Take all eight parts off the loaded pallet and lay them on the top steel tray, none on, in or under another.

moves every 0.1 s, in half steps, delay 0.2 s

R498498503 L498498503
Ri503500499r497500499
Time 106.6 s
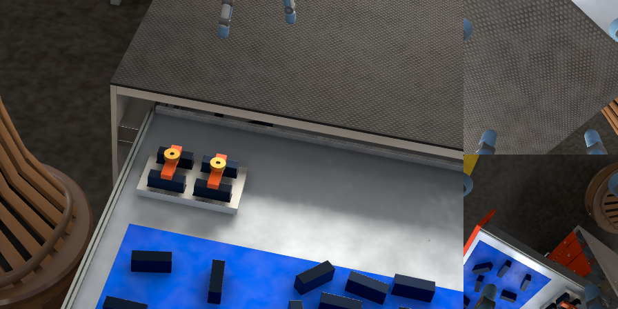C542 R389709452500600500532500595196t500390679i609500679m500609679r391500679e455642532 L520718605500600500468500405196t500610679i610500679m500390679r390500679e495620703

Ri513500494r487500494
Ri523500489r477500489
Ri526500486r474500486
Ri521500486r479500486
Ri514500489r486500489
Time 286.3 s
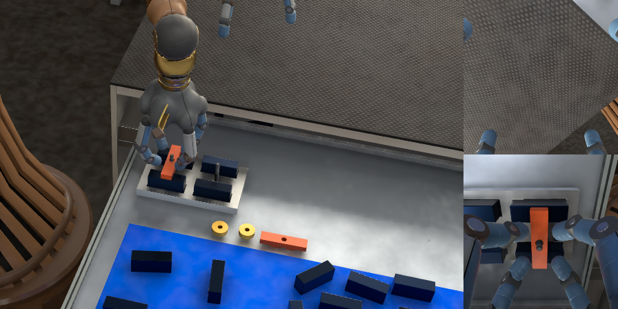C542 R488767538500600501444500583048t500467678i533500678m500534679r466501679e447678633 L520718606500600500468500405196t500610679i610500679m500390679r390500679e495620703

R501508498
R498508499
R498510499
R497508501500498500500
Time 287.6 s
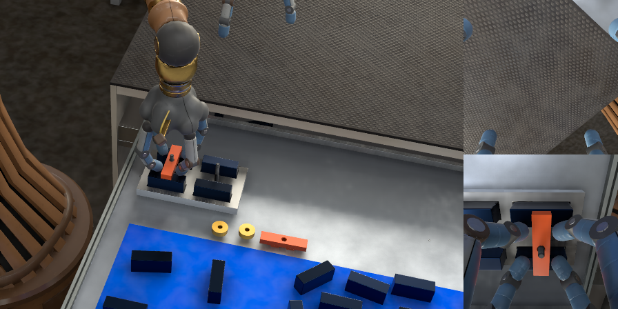C542 R489771538500600500443500582048t500467678i533500678m500534679r466500679e447680632 L520718606500600500468500405196t500610679i610500679m500390679r390500679e495620703

Rm500499500r501500500
Rt500504501i496500501m500495500r505500500
hold
Rt500505500i496500500m500495500r505500500
Rt500506500i494500500m500495500r505500500
Rt500506500i494500500m500495500r505500500
Rt500503500i499500500m500499500r506500500
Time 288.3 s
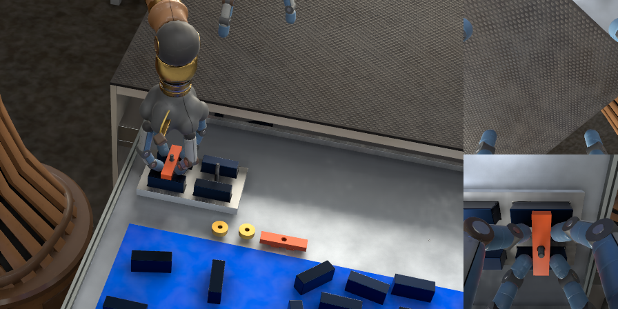C542 R489771538500600500443500582039t500471679i530500679m500529679r471500679e447680632 L520718606500600500468500405196t500610679i610500679m500390679r390500679e495620703

Rt500503498i495500497m499495497r504500498
Rt500506496i489499494m499489494r509501495
Rt500508495i486499493m499487493r511501493
Rt500507496i490498495m499490495r509502495
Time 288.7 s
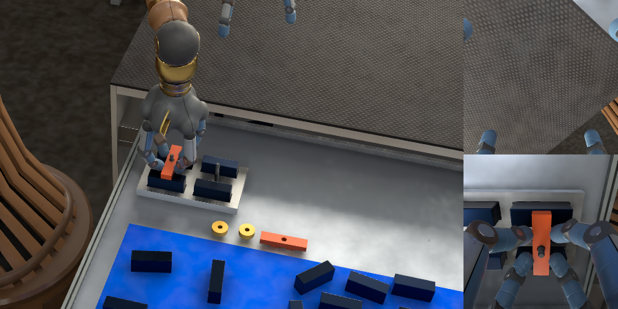C542 R489771538500600500443500582034t500474680i528501680m501528680r474499680e447680632 L520718606500600500468500405196t500610679i610500679m500390679r390500679e495620703

Rt500506497i491497496m498491496
Ri491496496m497492497r507504497
hold
hold
hold
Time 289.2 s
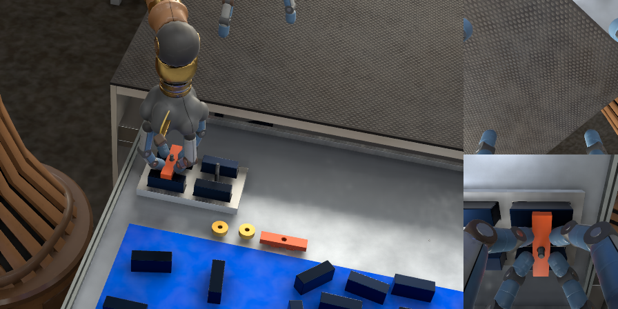C542 R489771538500600500443500582030t500475678i526502678m502525678r476498678e447680632 L520718606500600500468500405196t500610679i610500679m500390679r390500679e495620703

R497494501i491495496m496492496
R497492501
R498490499
R498488499i491494496r507505496
R498486499
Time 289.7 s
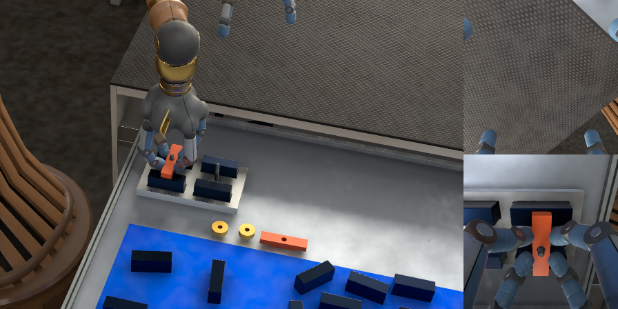C542 R489771539500600500443500582030t500475678i526502678m502525678r476498678e447680632 L520718606500600500468500405196t500610679i610500679m500390679r390500679e495620703

R498486499
R497484498t500508497i489494495m495490496r509506496
R497484498t500509496i487493494m495489495r510506495
R497486498m495488494r511506494
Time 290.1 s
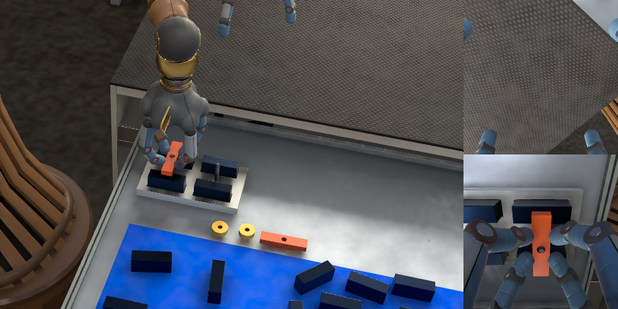C542 R489769538500600500443500582030t500475678i526501678m502525678r476499678e447679632 L520718606500600500468500405196t500610679i610500679m500390679r390500679e495620703

R497486498i487493493
R497486498
R496488500i487492493r511506495
hold
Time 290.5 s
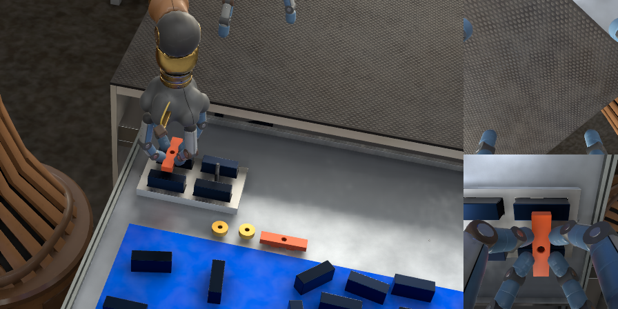C542 R489765538500600500443500582030t500475678i525501678m502524678r476499677e447677633 L520718606500600500468500405196t500610679i610500679m500390679r390500679e495620703

R498496499
hold
Rm494488494r511507494
R497496498500502500500
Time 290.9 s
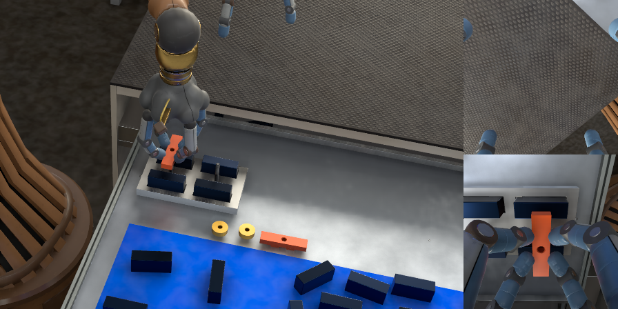C542 R489764539500600500443500582030t500475678i525501678m502524678r476499678e447676633 L520718606500600500468500405196t500610679i610500679m500390679r390500679e495620703

R497492498500504500500
R497486498500508500500
R498480499500512500500
R502478497500518500500t501509495i487491493m493488494r511508494
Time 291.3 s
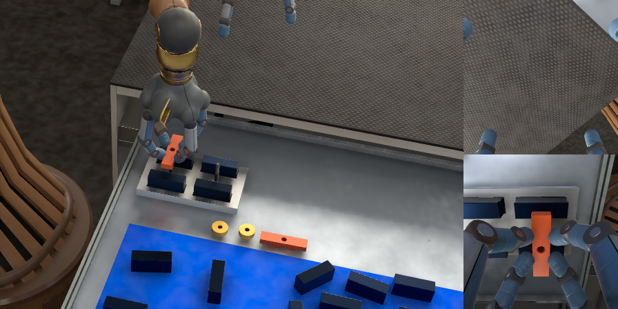C542 R489764538500600500444500583030t500475678i525501678m502524678r476499678e447676633 L520718606500600500468500405196t500610679i610500679m500390679r390500679e495620703

R515482491500524500500
R528490484500526500500
R538494481500528500500
R543496479500530500500
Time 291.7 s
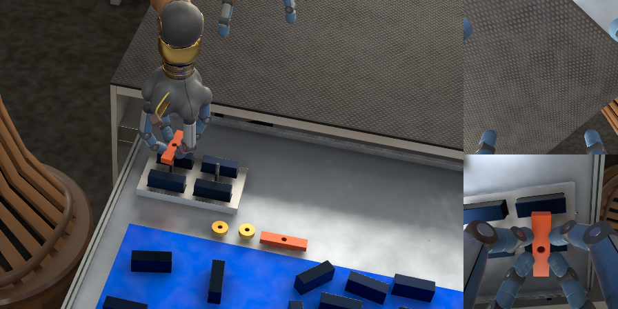C542 R490760538500600500456500590030t500475678i525501678m502524678r476499678e448673632 L520718606500600500468500405196t500610679i610500679m500390679r390500679e495620703

R549496478499530497500
R551496478499530497500m492488495r511508495
R554496477501530498500
R554498477501530498500
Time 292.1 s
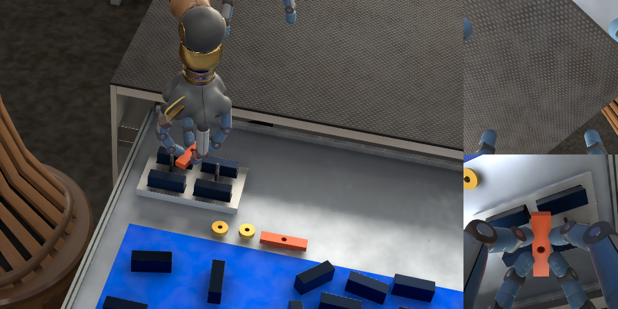C542 R501760533500600500477500597030t500475678i525501678m502524678r476499678e452672625 L520718606500600500468500405196t500610679i610500679m500390679r390500679e495620703

R553496474499530497500
R552496473498530499500
R551496475500530500500
R552500476501530498500
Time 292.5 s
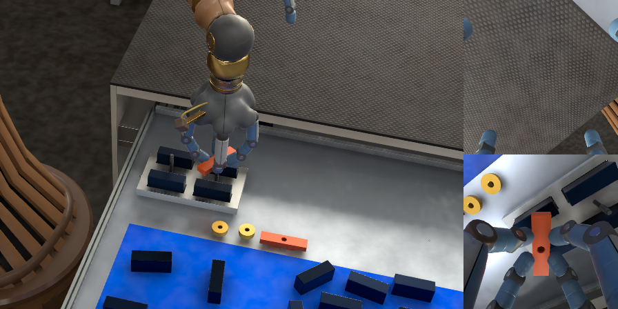C542 R511760529500600500498500600030t500475678i525501678m502525678r476499678e457671615 L520718606500600500468500405196t500610679i610500679m500390679r390500679e495620703

R552502476499530497500
R552504476499528497500t501509496i487491494m491488494r511509494
R551506475499528497500
R551510475499530497500
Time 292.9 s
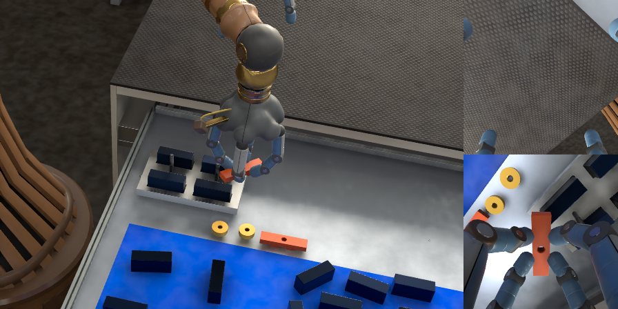C542 R525760523499600500524500597030t500475678i525501678m502525678r476499678e460672604 L520718606500600500468500405196t500610679i610500679m500390679r390500679e495620703

R552516473500530496500
R550520472502530497500
R549522474501530498500
R546526479499530497500t501510495
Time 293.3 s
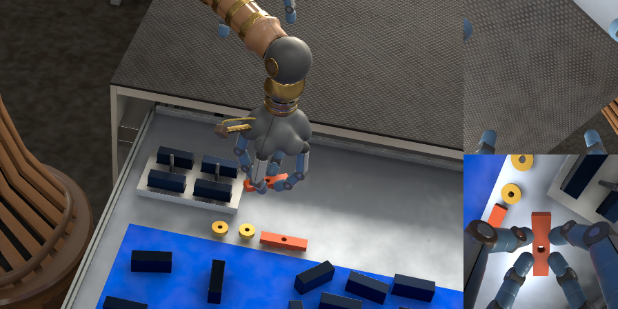C542 R538763518499600500545501589030t500475678i525501678m501525678r476499678e463674590 L520718606500600500468500405196t500610679i610500679m500390679r390500679e495619703

R532534487499530497500
R516540493500530496500
R504538498500528496500
R496532502501526498500
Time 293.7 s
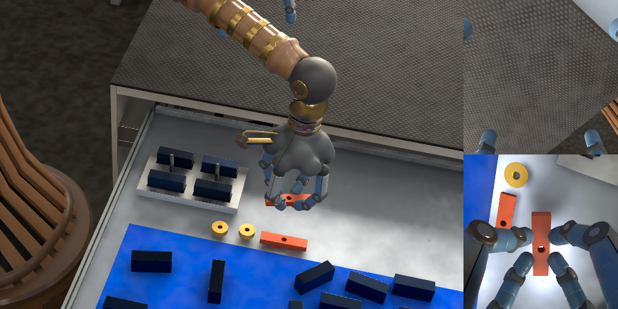C542 R548769513499600499564501577030t500475678i525501678m501525678r476499678e464678573 L520718605500600500468500405196t500610679i610500679m500390679r390500679e495619703

R494526501501524498500
R497518501501518498500
R497512501501512498500
R496506500
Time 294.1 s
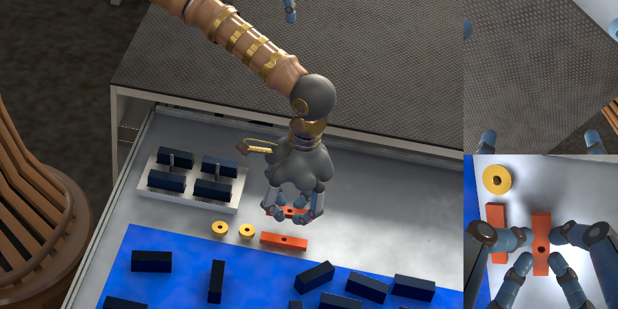C542 R549777513500600500579500562030t500475678i525501678m501525678r476499678e463683569 L520718606500600500468500405196t500610679i610500679m500390679r390500679e495619703

R494500501498504499500
hold
R496496502500500500500
hold
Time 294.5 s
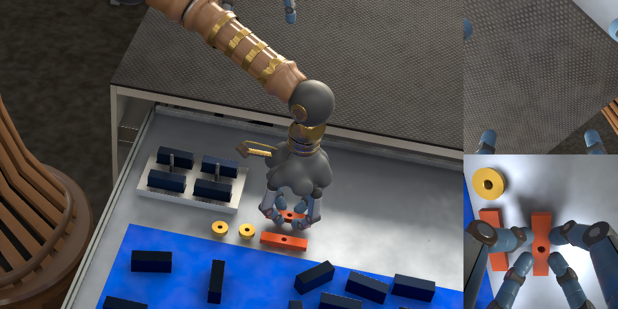C542 R549780513500600500582500557030t500475678i525501678m501525678r476499678e462684569 L520718605500600500468500405196t500610679i610500679m500390679r390500679e495619703

hold
hold
hold
R493496500
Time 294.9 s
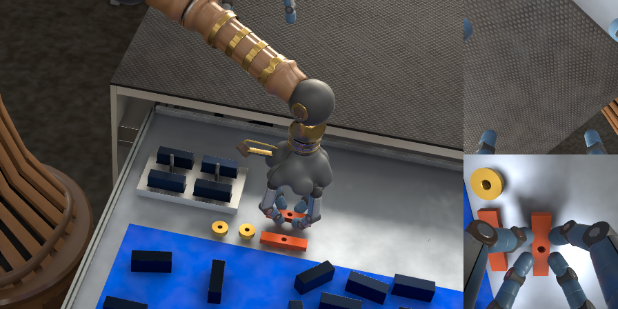C542 R549780513500600500582500557030t500475678i525501678m501525678r476499678e462684568 L520718606500600500468500405196t500610679i610500679m500390679r390500679e495619703

hold
hold
hold
hold
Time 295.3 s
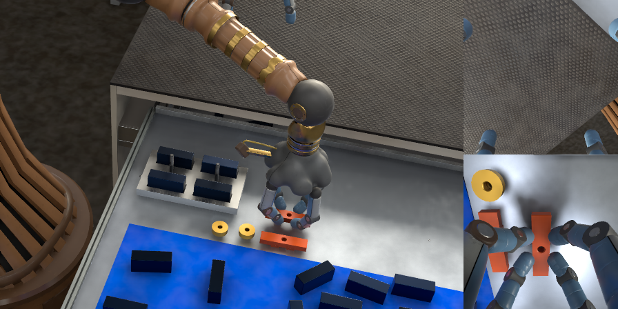C542 R549780513500600500583500556030t500475678i525501678m501525678r476499678e462684569 L520718606500600500468500405196t500610679i610500679m500390679r390500679e495619703

R496498500
R494500501
R493500500
R496500500
R496500500
